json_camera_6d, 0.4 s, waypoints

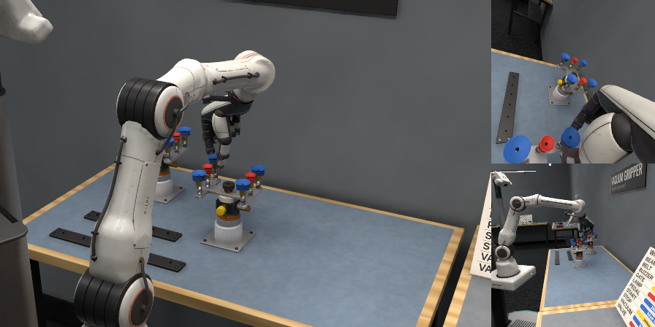R -75 -14 1792, -3 93 36, -48 -33 81, 11, tips 23 44 176, 22 90 178, 10 64 89, -14 61 79, -31 60 72. Camera 917, 1 -91 -41
{"arm": {"position": [-0.075, -0.014, 1.792], "rotation": [-0.876, 0.144, -0.460, -0.481, -0.330, 0.812], "gripper": 0.011, "thumb": [0.023, 0.044, 0.176], "index": [0.022, 0.090, 0.178], "middle": [0.010, 0.064, 0.089], "ring": [-0.014, 0.061, 0.079], "little": [-0.031, 0.060, 0.072]}}

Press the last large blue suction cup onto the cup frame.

{"arm": {"position": [-0.075, -0.006, 1.795], "rotation": [-0.876, 0.143, -0.461, -0.481, -0.330, 0.812], "gripper": 0.000, "thumb": [0.023, 0.055, 0.174], "index": [0.023, 0.079, 0.175], "middle": [0.009, 0.064, 0.088], "ring": [-0.015, 0.060, 0.079], "little": [-0.030, 0.060, 0.072]}}
